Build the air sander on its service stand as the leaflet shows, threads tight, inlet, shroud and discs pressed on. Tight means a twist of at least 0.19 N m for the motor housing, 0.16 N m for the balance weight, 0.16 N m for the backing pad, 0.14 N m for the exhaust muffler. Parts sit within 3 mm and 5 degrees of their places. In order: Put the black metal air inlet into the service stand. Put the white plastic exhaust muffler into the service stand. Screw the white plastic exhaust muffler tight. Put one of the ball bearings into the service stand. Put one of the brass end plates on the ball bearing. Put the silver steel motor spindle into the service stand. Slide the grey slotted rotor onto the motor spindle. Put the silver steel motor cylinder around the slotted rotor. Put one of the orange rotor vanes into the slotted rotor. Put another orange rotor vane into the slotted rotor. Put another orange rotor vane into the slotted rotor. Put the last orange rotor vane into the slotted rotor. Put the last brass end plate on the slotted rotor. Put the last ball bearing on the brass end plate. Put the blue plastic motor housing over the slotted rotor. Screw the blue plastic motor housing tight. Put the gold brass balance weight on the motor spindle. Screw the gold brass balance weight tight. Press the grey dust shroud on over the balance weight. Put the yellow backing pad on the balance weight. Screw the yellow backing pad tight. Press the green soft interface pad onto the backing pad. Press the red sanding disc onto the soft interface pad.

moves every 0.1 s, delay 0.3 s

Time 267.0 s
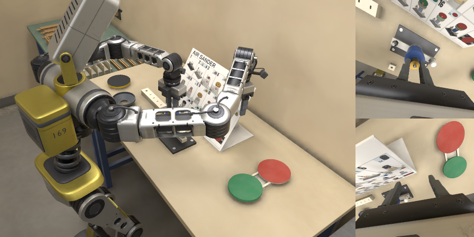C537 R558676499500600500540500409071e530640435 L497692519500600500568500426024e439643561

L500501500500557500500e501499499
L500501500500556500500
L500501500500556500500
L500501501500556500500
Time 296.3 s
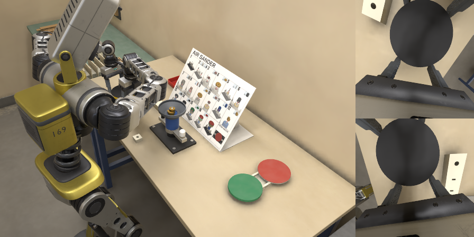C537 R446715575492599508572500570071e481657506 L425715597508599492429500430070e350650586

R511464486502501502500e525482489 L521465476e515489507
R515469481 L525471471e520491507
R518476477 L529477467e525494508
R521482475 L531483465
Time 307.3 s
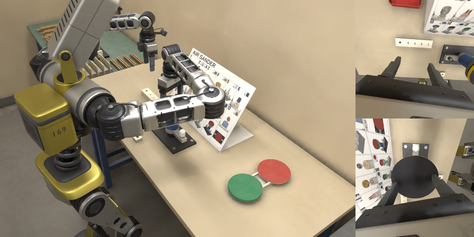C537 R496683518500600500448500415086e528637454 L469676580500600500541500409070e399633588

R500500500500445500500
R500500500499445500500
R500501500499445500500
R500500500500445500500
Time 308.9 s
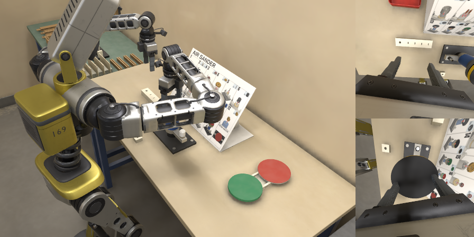C537 R496683519500600500549500587086e528642455 L469676580500600500541500409070e399633588

R500501500500445500500
R500501500500445500500
R500500500500445500500e501499500
R500500500500445500500
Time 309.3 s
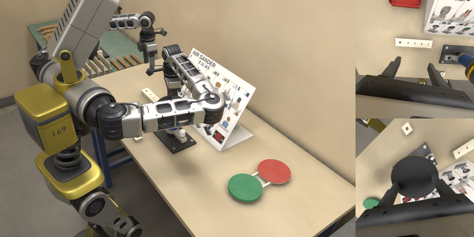C537 R496683519500600500470500595086e528643455 L469676580500600500541500409070e399633588

R500500500500445500500
R500500500500445500500
R500501500500448500500
R500504500500467500500
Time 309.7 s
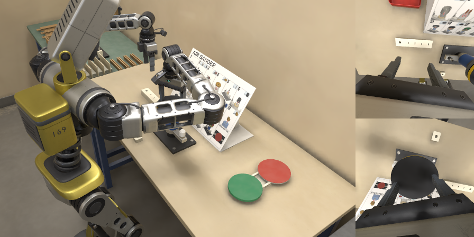C537 R496683519500600500410500543086e528643455 L469676580500600500541500409070e399633588

R500507500
hold
R500505500
hold
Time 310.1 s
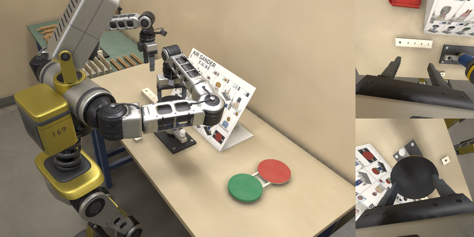C537 R496684519500600500403500475086e528645456 L469676580500600500541500409070e399633588

hold
R501505500500523500500e501499497
R501505500500546500500e501498497
R500505500500555500500e501499498
R500505500500556500500
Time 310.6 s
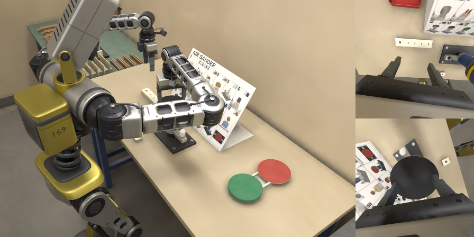C537 R496684519500600500403500474086e528645456 L469676580500600500541500409070e399633588

R500505500500557500500
R500505500500557500500
R500505500500556500500
R500505500500556500500
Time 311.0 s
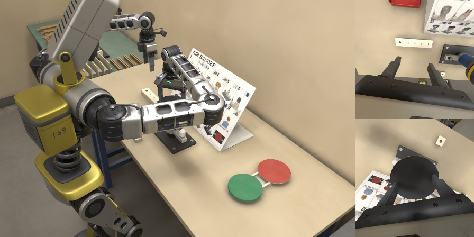C537 R496684519500600500411500545086e528644455 L469676580500600500541500409070e399633588

R500505500500557500500e500498500
R500505500500557500500
R500505500500556501500
R500505500500556501500
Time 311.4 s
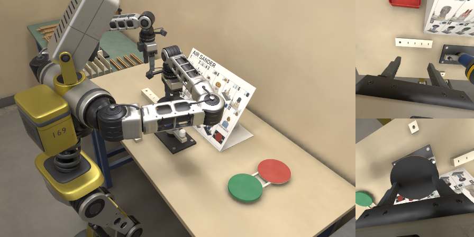C537 R496684519500600500472500596086e528644455 L469676580500600500541500409070e399633588

R500505500500556500500
R500505500500556500500e500499500
R500505500500557500500e500498500
R500505500500557500500e500499499
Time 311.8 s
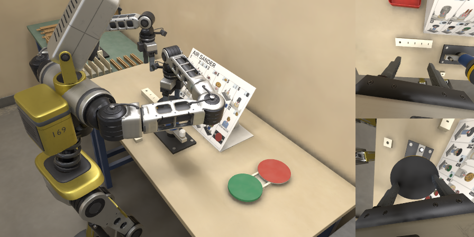C537 R496684519500600500552500586086e528643455 L469676580500600500541500409070e399633588

R500505500500556500500e500502500
R500505500500556500500e500502500
R500505500500556500500e500499499
R500505500500556500500
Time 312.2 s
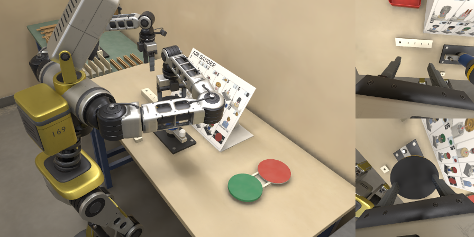C537 R496684519501600500599499510086e528642455 L469676580500600500541500409070e399633588

R500505500500557501500
R500505500500557501500
R500505500500556500500
R500505500500556500500
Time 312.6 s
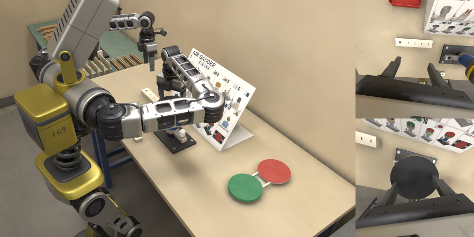C537 R496684519501600500582500442086e528642455 L469676580500600500541500409070e399633588

R500505500500556500500e500497499
R500505500500557500500
R500505500500557500500
R500505500500552500500
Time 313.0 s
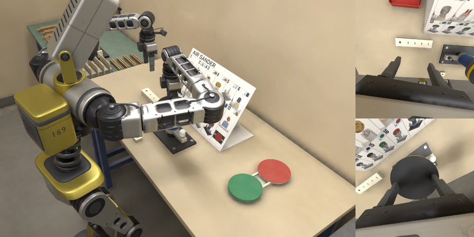C537 R496684519500600500513500401086e528642455 L469676580500600500541500409070e399633588

R501505500500533500500
R501505500500513500500
hold
hold
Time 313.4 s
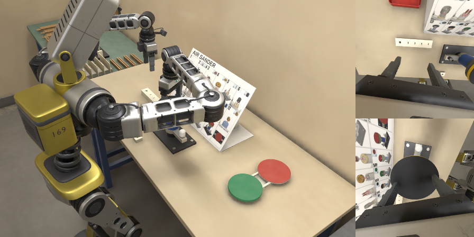C537 R496684519500600500438500422086e528640455 L469676580500600500541500409070e399633588

R500500500
R500496500500497500500
R500495500500478500500
R500497500500457500500
R500500500500447500500e500501500
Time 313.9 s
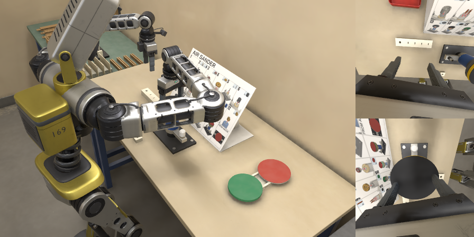C537 R496684519500600500430500429086e528640455 L469676580500600500541500409070e399633588

R500501500500445500500
R500500500500445500500
R500500500500445500500
R500501500500445500500e500501500
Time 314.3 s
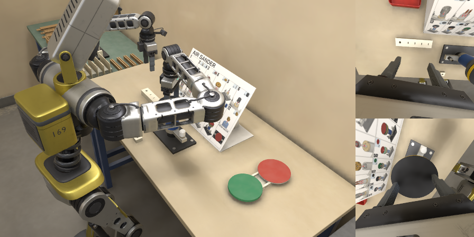C537 R496683519500600500475500403086e528641455 L469676580500600500541500409070e399633588

R500501500500445500500
R500500500500445500500
R500500500499445500500
R500500500500444500500
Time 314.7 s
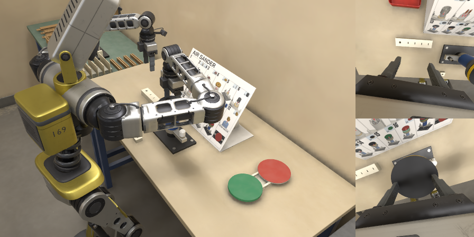C537 R496683519500600500554500416086e528642455 L469676580500600500541500409070e399633588

R500501500500445500500e501500499
R500501500500445500500
R500500500500445500500
R500500500500445500500
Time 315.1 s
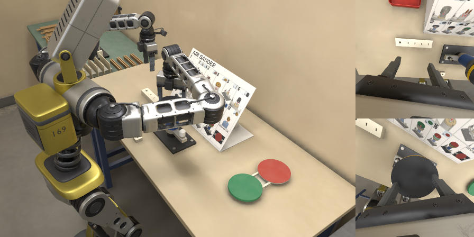C537 R496683519500600500598500482086e528643455 L469676580500600500541500409070e399633588

R500501500500445500500
R500501500500444500500
R500500500500445500500e501498499
R500500500500445500500
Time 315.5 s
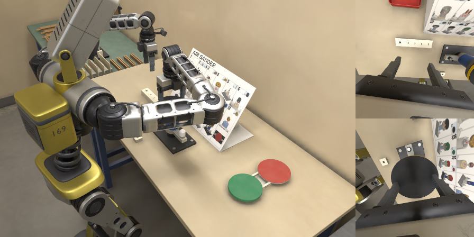C537 R496683519500600500580500560086e528643455 L469676580500600500541500409070e399633588

R501500500500445500500
R500500500500445500500
R500500500500445500500
R500500500500445500500
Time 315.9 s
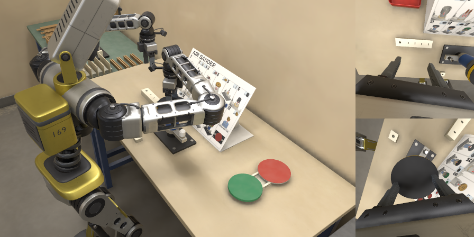C537 R496684519500600500511500599086e528644455 L469676580500600500541500409070e399633588

R500501500500445500500e501493499
R500501500500444500500e501488496
R500500500500444500500
R500500500500445501500
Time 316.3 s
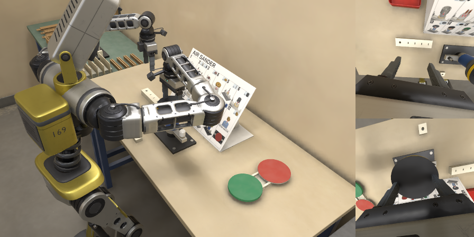C537 R496684519500600500435500576086e528645456 L469676580500600500541500409070e399633588

R500501500500449501500e500500498
R500504500501468500500
R500506500500488500500
R500505500
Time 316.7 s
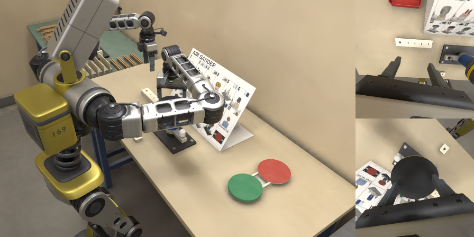C537 R496684519500600500400500493086e528642455 L469676580500600500541500409070e399633588

R500506500
hold
hold
R500506500500523500500
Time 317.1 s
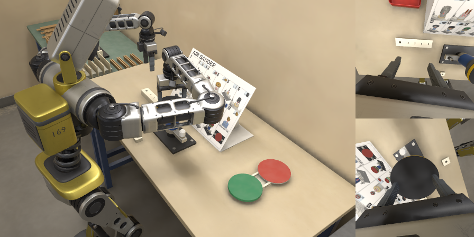C537 R496684519500600500403500474086e528642455 L469676580500600500541500409070e399633588

R500506500500546500500
R500506500500556500500
R500506500500557500500
R500506500500556500500e501500499
R500506500500556500500e500499499
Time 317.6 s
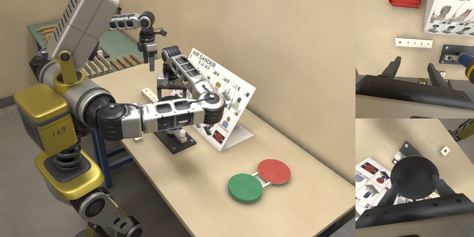C537 R496684519500600500404500526086e528643455 L469676580500600500541500409070e399633588

R500506500500556500500e500499499
R500506500500557501500e500500499
R500506500500557501500
R500506500500556500500
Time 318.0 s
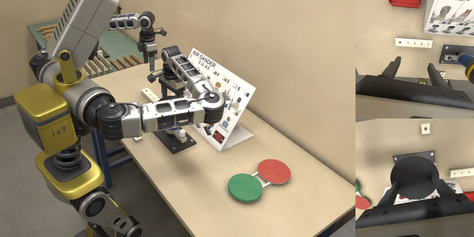C537 R496684519500600500445500583086e528642455 L469676580500600500541500409070e399633588

R500506500500556500500
R500506500500556500500
R500506500500556500500e500500500
R500506500500556500500e500497499
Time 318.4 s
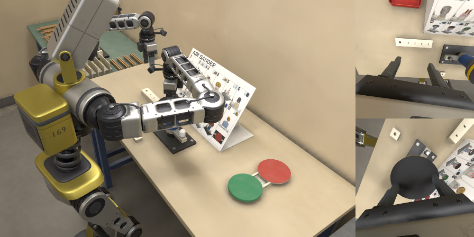C537 R496685519500600500523500597086e528641455 L469676580500600500541500409070e399633588

R501506500500557500500
R501506500500557500500
R501506500500556500500
R500506500500556500500
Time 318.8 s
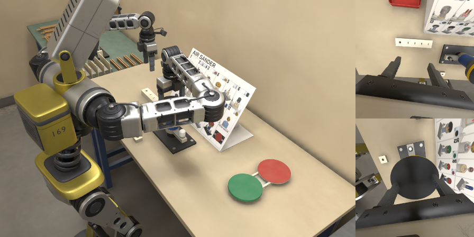C537 R496685519500600501587499549086e528640454 L469676580500600500541500409070e399633588

R500506500500557500500
R500506500500557500500e500497499
R501506500500556500500
R501506500500556500500
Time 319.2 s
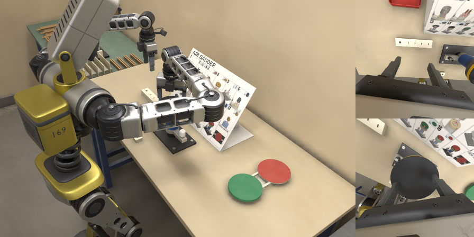C537 R496685519500600500591500460086e528640454 L469676580500600500541500409070e399633588

R500506500499556500500
R500506500500556500500
R500506500500557500500e501499497
R500506500500557500500e501498497
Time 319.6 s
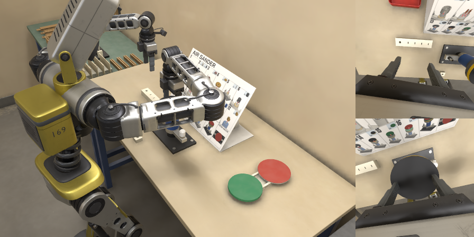C537 R496685519500600500542500409086e528639454 L469676580500600500541500409070e399633588

R500506500500556500500e500500500
R500506500500552500500e500500500
R500506500500534500500
hold
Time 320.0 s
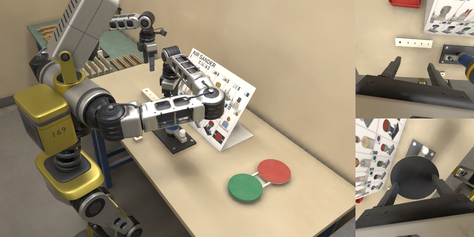C537 R496685519500600500462500407086e528638454 L469676580500600500541500409070e399633588

hold
hold
R500501500
R500497500500497501500
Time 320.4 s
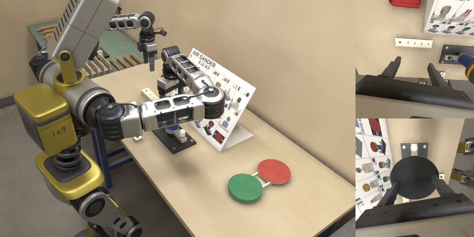C537 R496685519500600500430500429086e528637454 L469676580500600500541500409070e399633588

R500496500500478501500
R501497500500457500500
R500500500500446500500
R500500500500444500500e500500500
R500500500500444500500
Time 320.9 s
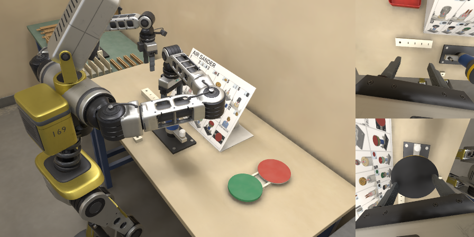C537 R496684519500600500447500415086e528637454 L469676580500600500541500409070e399633588

R500500500500444500500
R500501500500444500500
R500501500500444500500
R500501500500444500500
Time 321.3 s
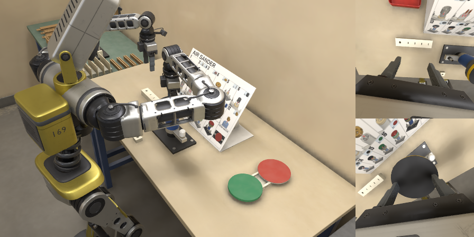C537 R496684519500600500527500404086e528638454 L469676580500600500541500409070e399633588

R500500500500444500500e500500500
R500500500500444500500
R500500500500444500500
R500501500500444500500
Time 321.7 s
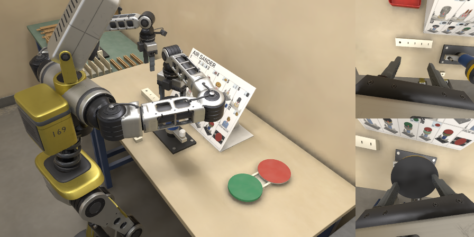C537 R496684519500600500589500455086e528640455 L469676580500600500541500409070e399633588

R500501500500445500500
R500500500500445500500e500501500
R500500500500444500500
R500500500500444500500
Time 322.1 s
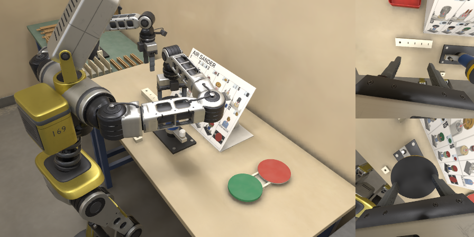C537 R497684519500600500593500536086e528641455 L469676580500600500541500409070e399633588

R500501500500444500500
R500501500500444500500e500499499
R500500500500444500500
R500500500500444500500
